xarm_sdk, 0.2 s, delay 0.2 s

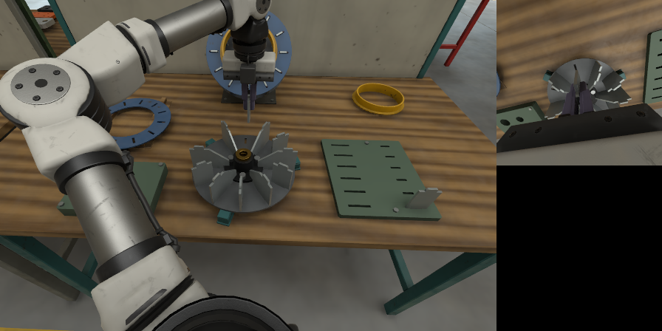R 755 -159 156, -1 0 -100, -34 -94 0, 5. Base. Camera 247 -20 500, 66 -18 -73, -26 -97 0
arm.set_servo_cartesian([754.8, -158.6, 155.5, -180.0, 0.3, -19.7])
arm.set_gripper_position(36)
base.move(0.0, 0.0, 0.0)

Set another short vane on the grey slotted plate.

arm.set_servo_cartesian([761.9, -151.6, 101.9, -179.9, -0.2, -17.1])
arm.set_gripper_position(0)
